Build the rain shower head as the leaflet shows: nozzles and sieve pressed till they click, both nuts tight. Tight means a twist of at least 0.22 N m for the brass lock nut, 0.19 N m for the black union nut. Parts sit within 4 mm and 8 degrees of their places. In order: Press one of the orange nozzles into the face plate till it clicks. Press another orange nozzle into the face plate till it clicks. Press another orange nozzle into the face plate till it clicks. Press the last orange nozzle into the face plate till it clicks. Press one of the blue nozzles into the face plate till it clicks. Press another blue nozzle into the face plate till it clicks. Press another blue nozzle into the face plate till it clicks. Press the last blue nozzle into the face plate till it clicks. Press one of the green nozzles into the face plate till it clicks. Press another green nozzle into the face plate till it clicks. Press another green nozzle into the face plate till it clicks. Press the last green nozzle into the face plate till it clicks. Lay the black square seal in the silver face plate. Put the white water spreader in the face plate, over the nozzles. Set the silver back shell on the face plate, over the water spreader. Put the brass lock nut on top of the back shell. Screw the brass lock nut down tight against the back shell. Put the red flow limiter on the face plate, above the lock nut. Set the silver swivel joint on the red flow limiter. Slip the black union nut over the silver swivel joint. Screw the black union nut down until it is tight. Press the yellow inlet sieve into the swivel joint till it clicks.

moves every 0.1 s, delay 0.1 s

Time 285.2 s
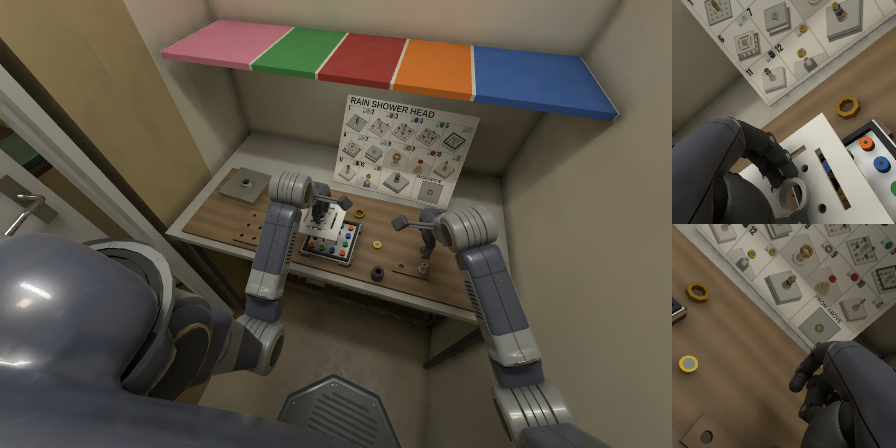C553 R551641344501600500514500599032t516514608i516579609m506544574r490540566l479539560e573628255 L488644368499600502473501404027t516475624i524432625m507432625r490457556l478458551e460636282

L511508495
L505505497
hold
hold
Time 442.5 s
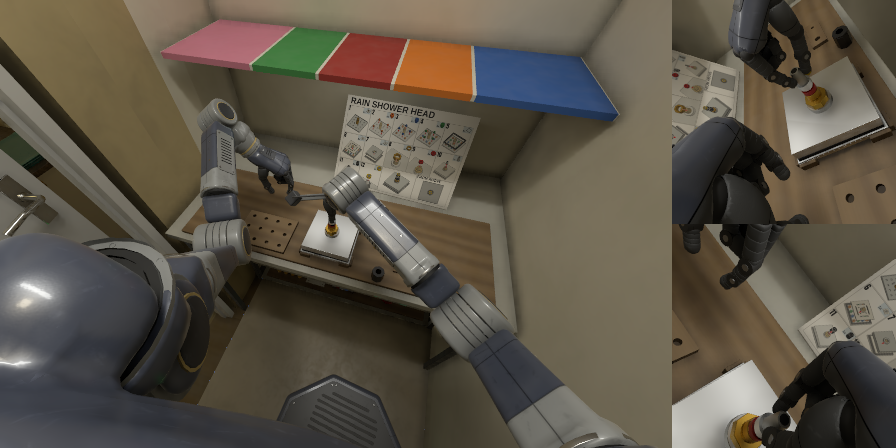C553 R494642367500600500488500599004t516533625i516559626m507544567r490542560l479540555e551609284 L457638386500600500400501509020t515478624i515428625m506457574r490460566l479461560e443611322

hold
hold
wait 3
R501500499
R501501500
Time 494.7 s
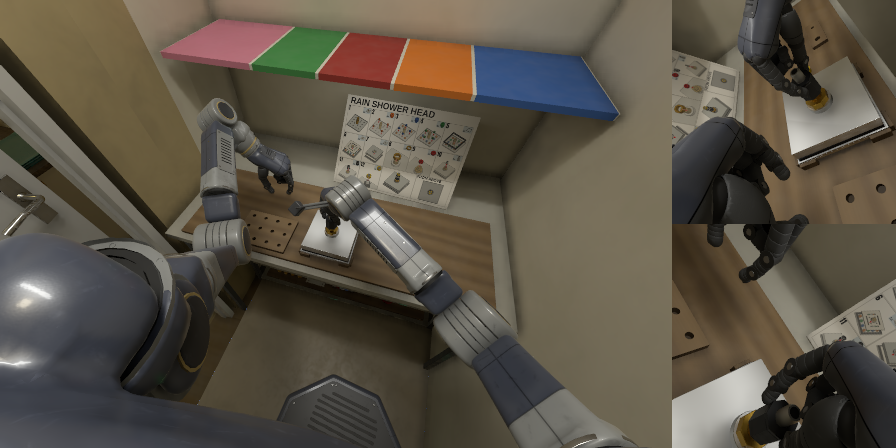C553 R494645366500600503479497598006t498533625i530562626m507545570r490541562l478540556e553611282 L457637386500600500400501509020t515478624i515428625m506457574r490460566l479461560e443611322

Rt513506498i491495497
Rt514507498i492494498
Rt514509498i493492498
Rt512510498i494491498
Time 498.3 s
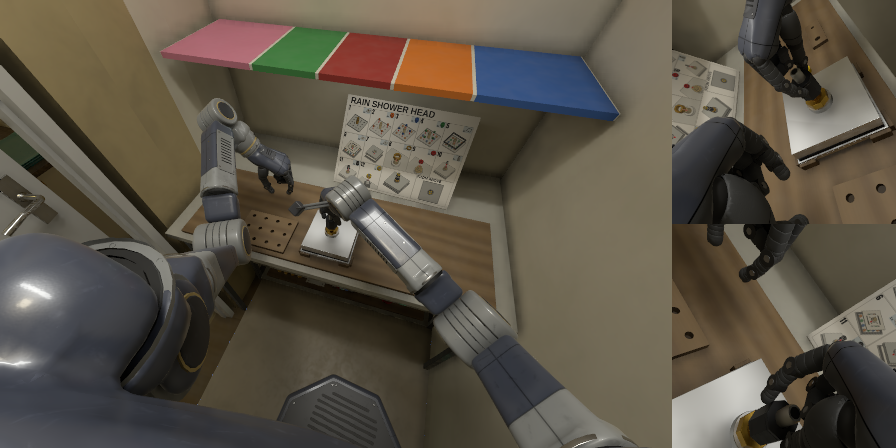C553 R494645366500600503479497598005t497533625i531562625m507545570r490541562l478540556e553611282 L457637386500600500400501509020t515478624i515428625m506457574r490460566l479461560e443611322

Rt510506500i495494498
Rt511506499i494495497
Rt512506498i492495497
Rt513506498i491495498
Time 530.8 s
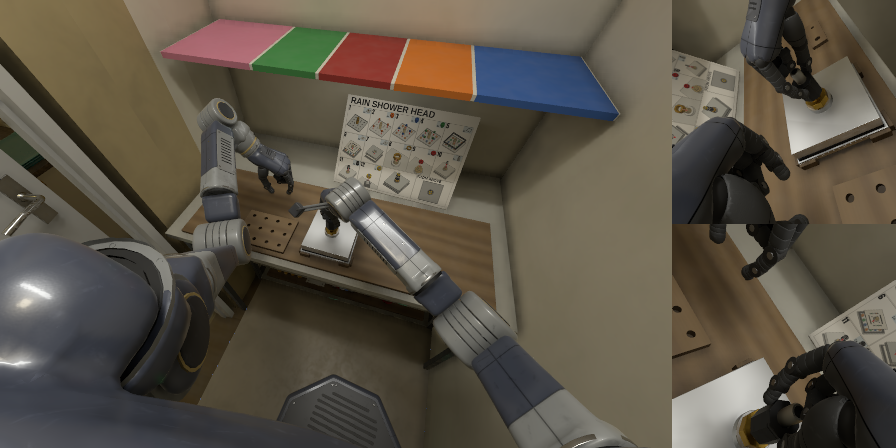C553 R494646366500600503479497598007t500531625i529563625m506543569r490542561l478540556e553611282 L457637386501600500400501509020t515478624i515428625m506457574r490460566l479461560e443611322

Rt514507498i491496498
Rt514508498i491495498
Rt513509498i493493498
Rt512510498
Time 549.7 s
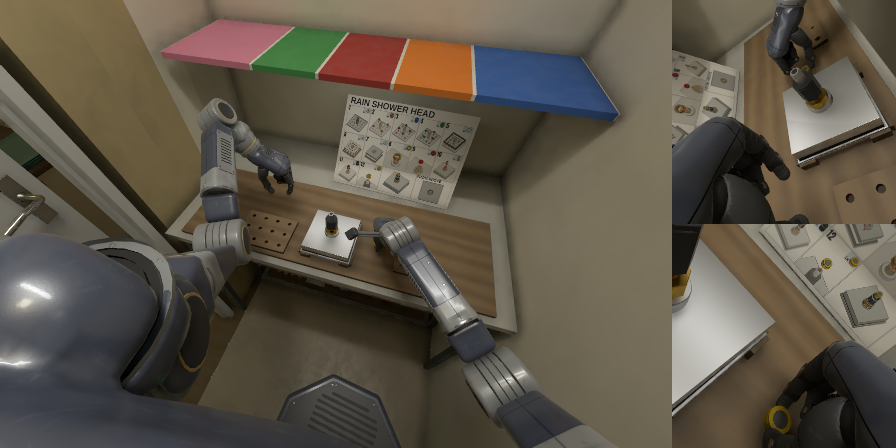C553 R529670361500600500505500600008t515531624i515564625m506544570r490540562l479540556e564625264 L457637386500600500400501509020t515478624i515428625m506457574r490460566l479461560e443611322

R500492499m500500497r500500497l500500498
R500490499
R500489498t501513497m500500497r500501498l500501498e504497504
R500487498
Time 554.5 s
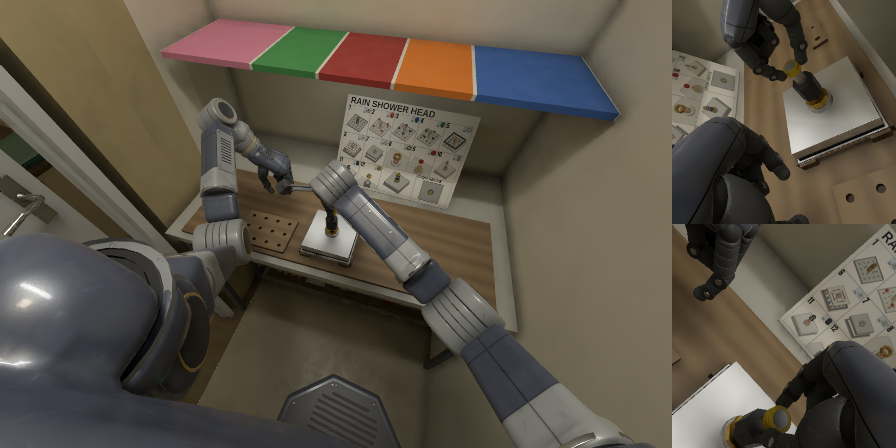C553 R494637366501600500505500600008t515532624i515565626m507545563r490543556l478542551e547607285 L457637386500600500400501509020t515478624i515428625m506457574r490460566l479461560e443611322

R501501499
hold
R501501498
R501501498
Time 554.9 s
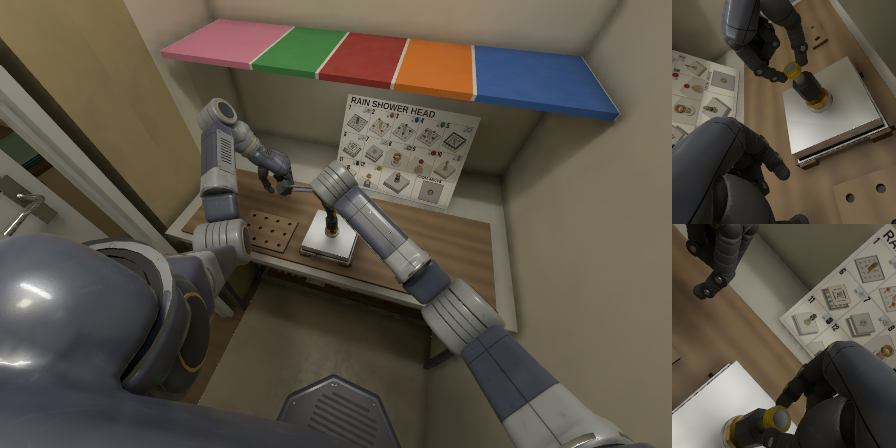C553 R494638367501600500505500600008t515532624i515565626m507545563r490543556l478542551e547607285 L457637386500600500400501509020t515478624i515428625m506457574r490460566l479461560e443611322

hold
R501501498
hold
R501501499
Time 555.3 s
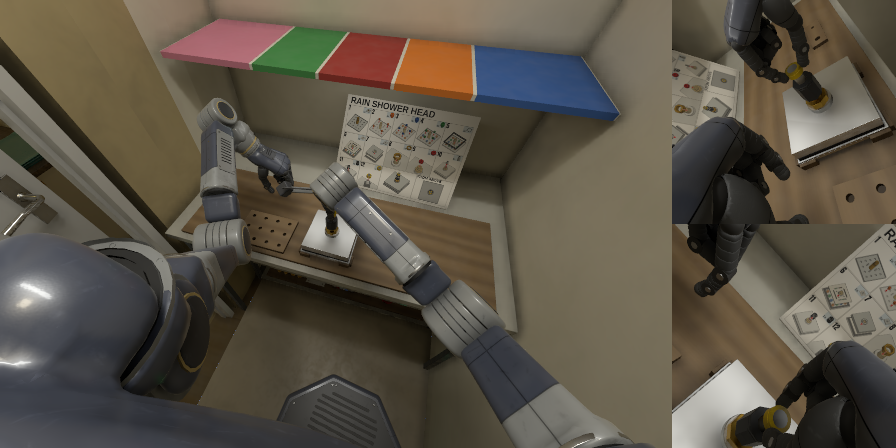C553 R494639366501600500505500600008t515532624i515565626m507545563r490543556l478542551e547607285 L457637386500600500400501509020t515478624i515428625m506457574r490460566l479461560e443611322

R501501499
R501502499
hold
hold
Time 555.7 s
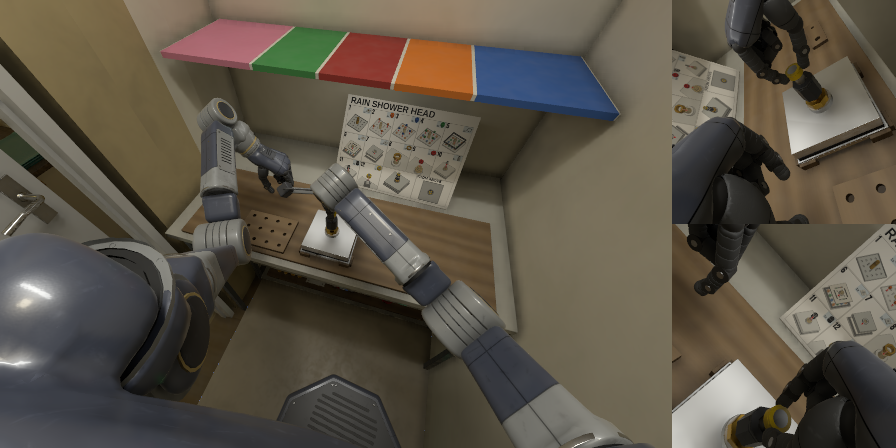C553 R495639367500600500505500600008t515532624i515565626m507545563r490543556l478542551e547608285 L457637386500600500400501509020t515478624i515428625m506457574r490460566l479461560e443611322

hold
hold
Rt502520493i503481494
Rt503524491i504477492
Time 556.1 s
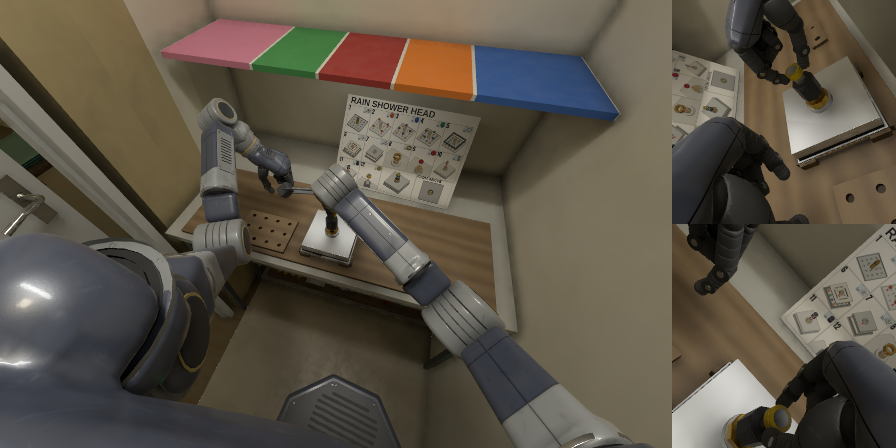C553 R495639367501600500505500600008t515532624i515565626m507545563r490543556l478542551e547608285 L457637386500600500400501509020t515478624i515428625m506457574r490460566l479461560e443611322

Rt503525490i504476491
R500500499
R500501499
R501501498
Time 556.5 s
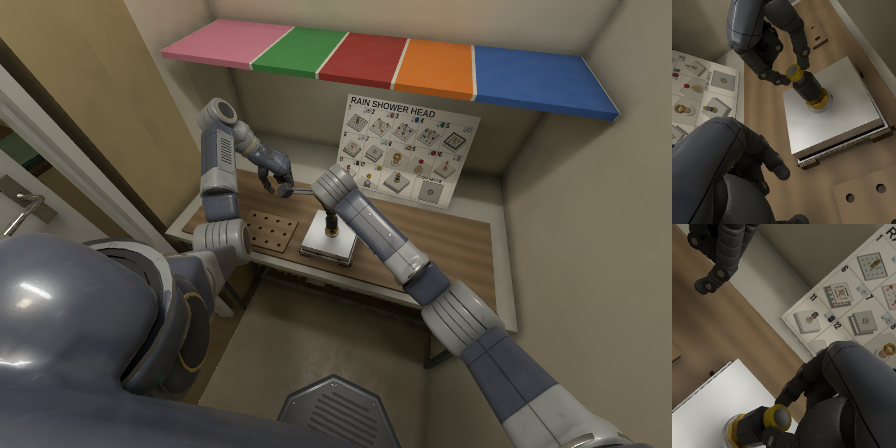C553 R494640367501600500505500600007t516533624i516564626m507545563r490543556l478542551e547608285 L457637386500600500400501509020t515478624i515428625m506457574r490460566l479461560e443611322

R501502498
R501503498
hold
R500503498
hold
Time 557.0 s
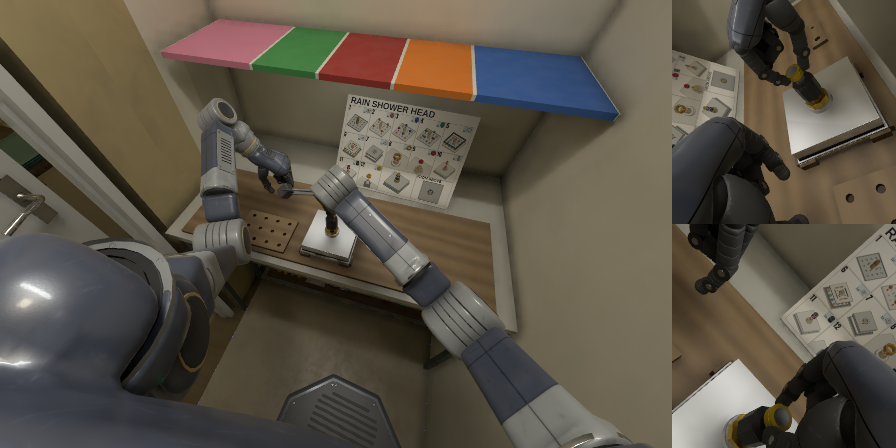C553 R494640367500600501505499600007t516533624i516564626m507545563r490543556l478542551e547608285 L457637386500600500400501509020t515478624i515428625m506457574r490460566l479461560e443611322

R501504498
hold
R501505498
R501506497
R501506497
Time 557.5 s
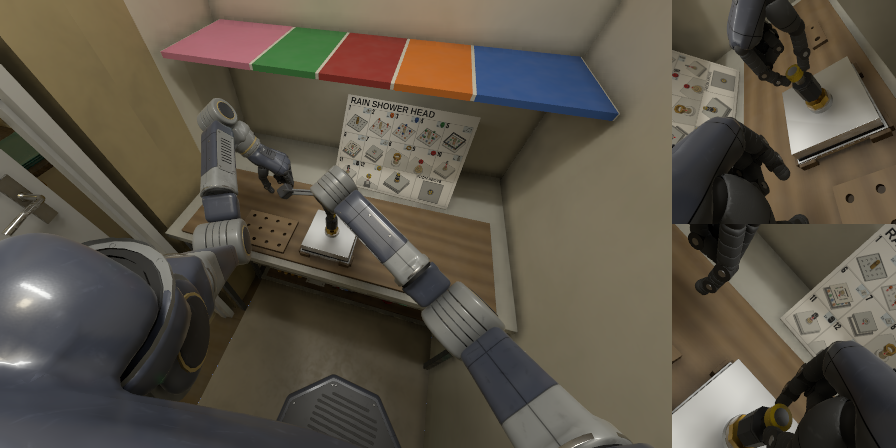C553 R495637364500600501505499600006t516533624i516564626m507545563r490543556l478542551e547605282 L458634383500600500400501509020t515478624i515428625m506457574r490460566l479461560e443608319

R501506498
hold
hold
R500505498
R500504498
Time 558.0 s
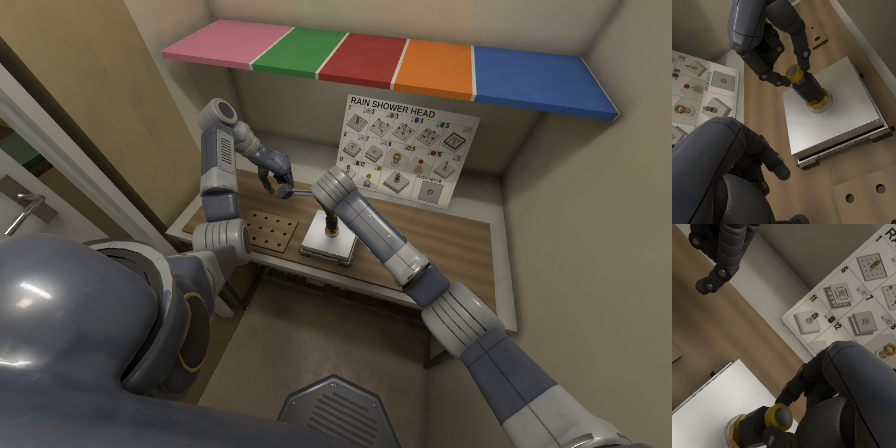C553 R495637364500600501505499600006t516533624i516564626m507545563r490543556l478542551e547605282 L458634383500600500400501509020t515478624i515428625m506457574r490460566l479461560e443608319

R500503498
R500502498
R500501498
R500500498
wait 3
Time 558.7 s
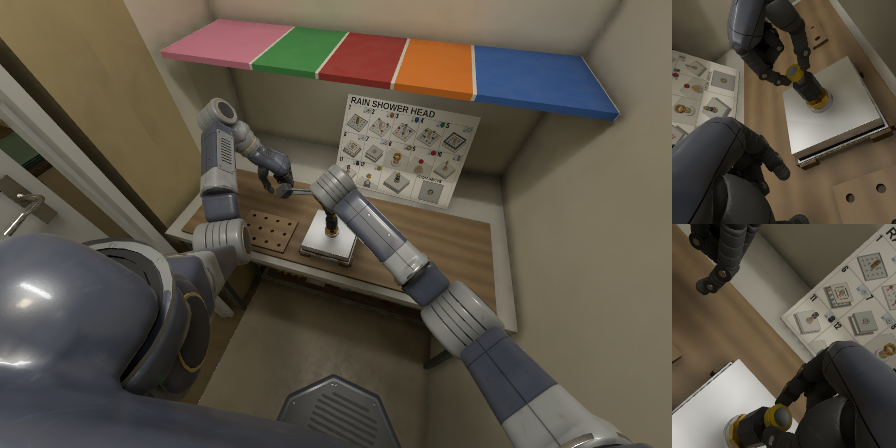C553 R494640367501600500505500600007t516533624i516564626m507545563r490543556l478542551e547608285 L457637386500600500400501509020t515478624i515428625m506457574r490460566l479461560e443611322

hold
hold
R501499498
R501498498
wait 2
R500498498
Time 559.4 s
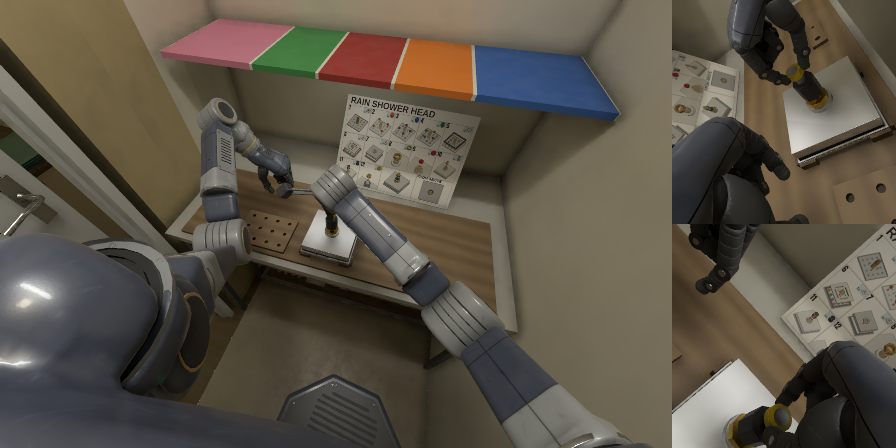C553 R494640366501600500505500600007t516533624i516564626m507545563r490543556l478542551e547608284 L457637386500600499400501509020t515478624i515428625m506457574r490460566l479461560e443611322

hold
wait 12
Rt501512496i501487496
Rt500501500i500499500
R501499499t500499500i500501500
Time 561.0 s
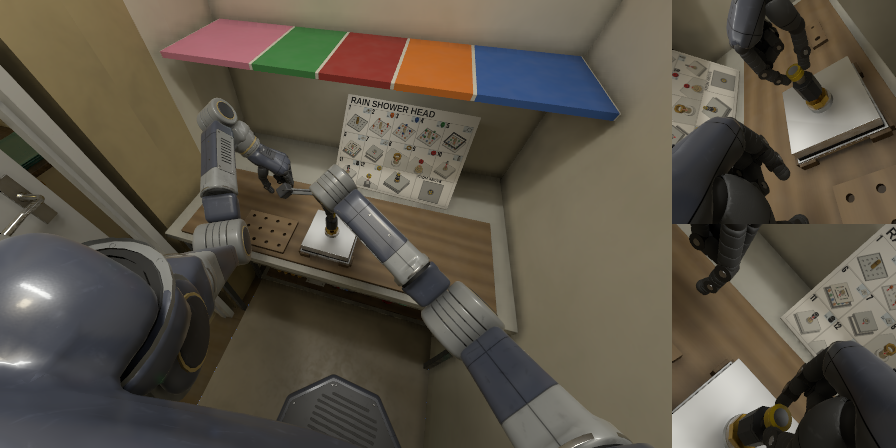C553 R494640366501600500505500600007t515532624i515565626m507545563r490543556l478542551e547608284 L457637386500600499400501509020t515478624i515428625m506457574r490460566l479461560e443611322

Rt500498500i500503500
Rt500497500i500503500
Rt500491500i500507500m500499503r500499502l500499501
Rt500483500i500514500m500498507r500497503l501497503
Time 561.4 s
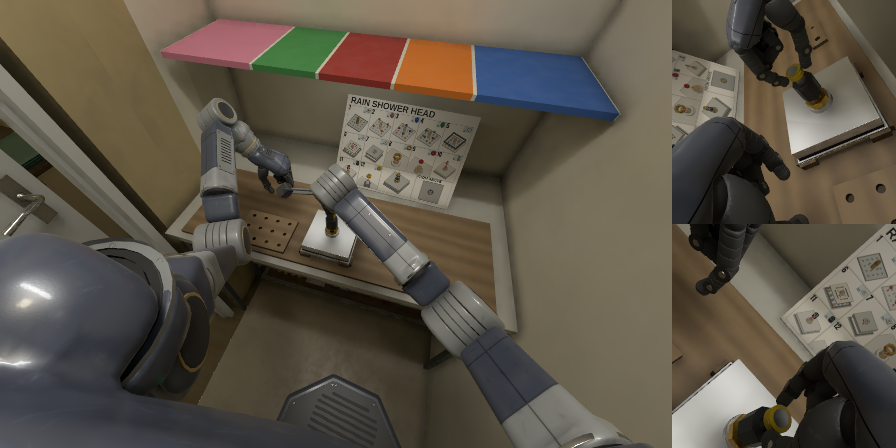C553 R494640366500600500505500600013t515529624i515568626m507545563r490543556l478542551e547608285 L457637386500600500400501509020t515478624i515428625m506457574r490460566l479461560e443611322

Rt500481500i500516500m500498507r500498506l500499504
Rm500500506r500499504l500499503
Rm500501505r500500503l500499506
Rr500500502
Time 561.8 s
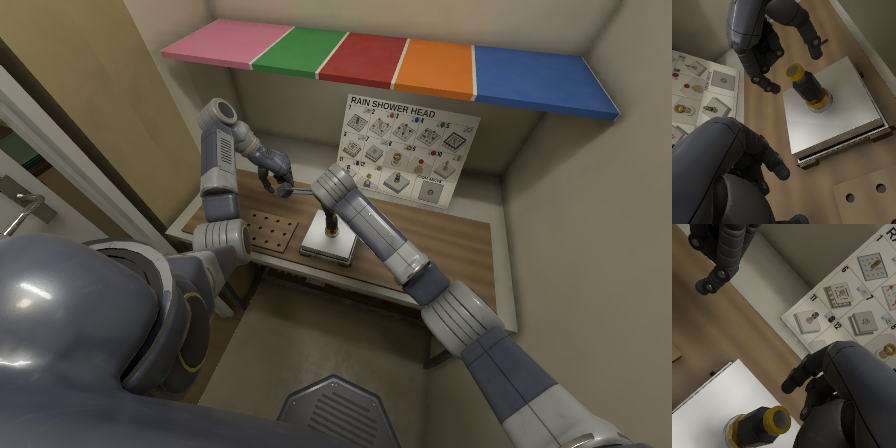C553 R494640366501600500505500600039t515510624i515585626m507543571r490540561l478540555e547608285 L457637386500600500400501509020t515478624i515428625m506457574r490460566l479461560e443611322

R500498498r500500502
R500492498r500500502l501500501
R500485499m499500501r500500502
R502479498r500500502
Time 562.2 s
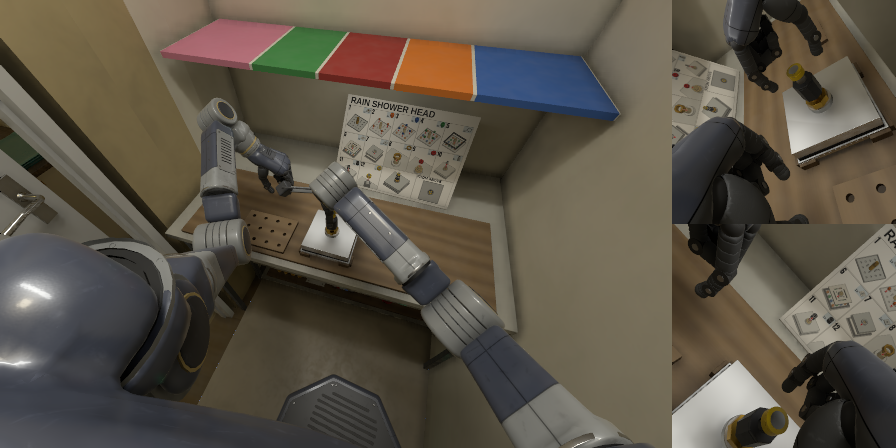C553 R494638366501600500505500600041t515508624i515585626m507544574r490540564l479539559e547607285 L457637386500600500400501509020t515478624i515428625m506457574r490460566l479461560e443611322

R504475496500501501500r500500502
R512482490500502501500
R520491483500503500500
R524496480500504500500e518511491
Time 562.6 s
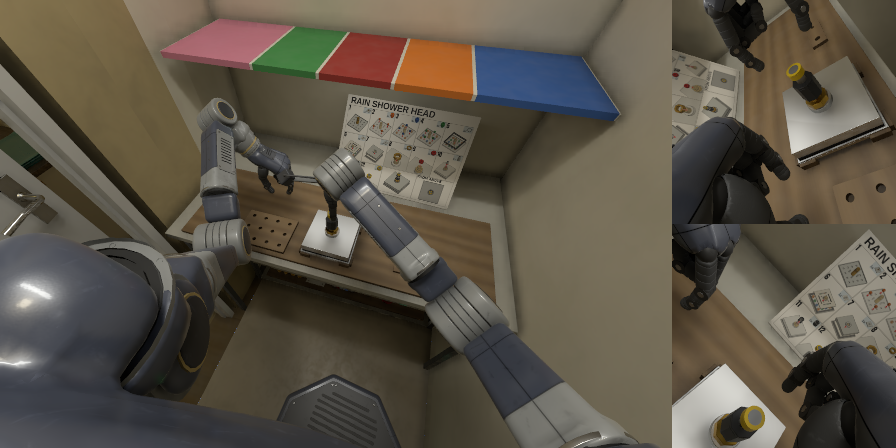C553 R498630364500600500507500600041t515508624i515585626m506544574r490540566l479539559e549606286 L457637386501600499400501509020t515478624i515428625m506457574r490460566l479461560e443611322

R526498480500504500500
R527499479500504500500
R527500477500504499500
R527500477499504499500
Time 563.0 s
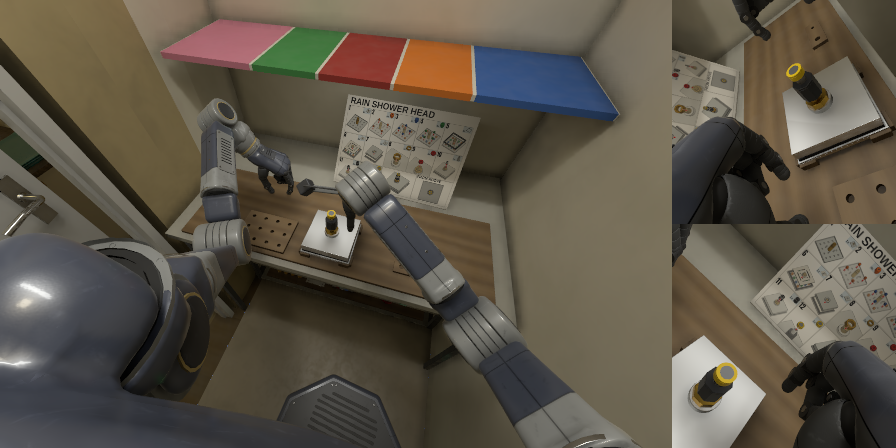C553 R509629355499600501513499599041t515508624i515585626m506544574r490540566l479539559e556613280 L457637386501600499400501509020t515478624i515428625m506457574r490460566l479461560e443611322

R527499477499504500500
R528499478500504500500
R528500479500504500500
R522501483499503500500
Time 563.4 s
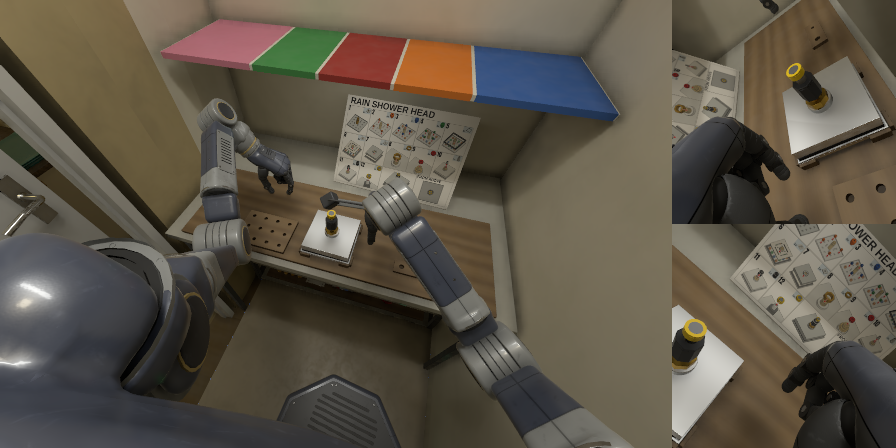C553 R520629347500600501518499598041t515508624i515585626m506544574r490540566l479539559e562619273 L457637386501600499400501509020t515478624i515428625m506457574r490460566l479461560e443611322

R515501488499502499500
R507500493500502499500
R502500497500501500500
hold
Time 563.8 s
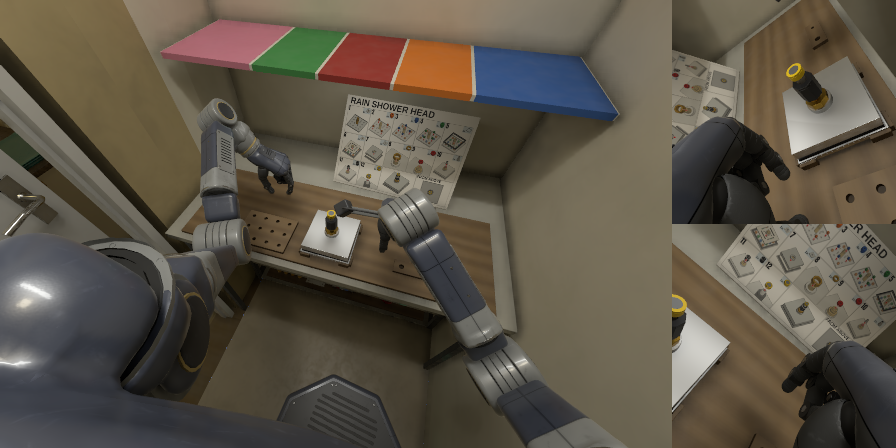C553 R526629342500600501522499597041t515508624i515585626m506544574r490540566l479539559e565623268 L457637386500600499400501509020t515478624i515428625m506457574r490460566l479461560e443611322

hold
hold
hold
hold
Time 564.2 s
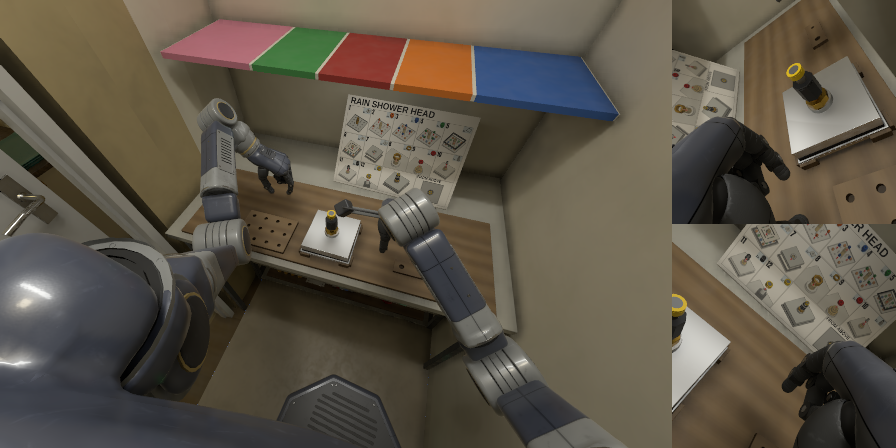C553 R526630342500600500522500597041t515508624i515585626m506544574r490540566l479539559e565623268 L457637386500600500400501509020t515478624i515428625m506457574r490460566l479461560e443611322

hold
hold
hold
hold
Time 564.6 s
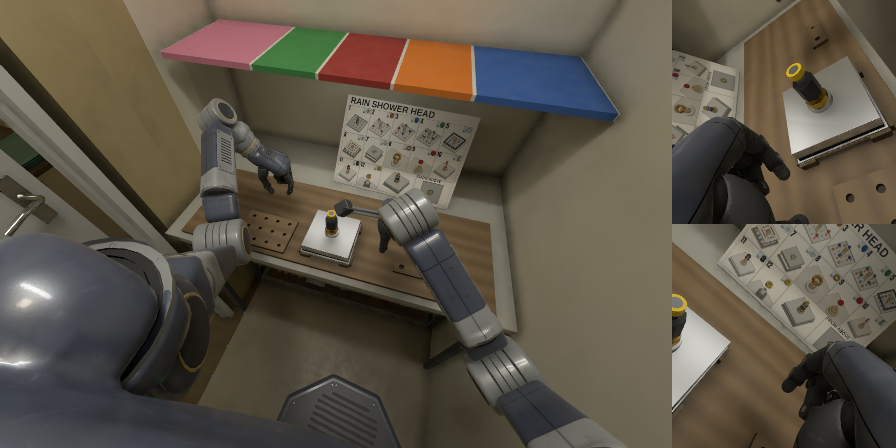C553 R526630342500600500522500597041t515508624i515585626m506544574r490540566l479539559e565623268 L457637386500600500400501509020t515478624i515428625m506457574r490460566l479461560e443611322

done
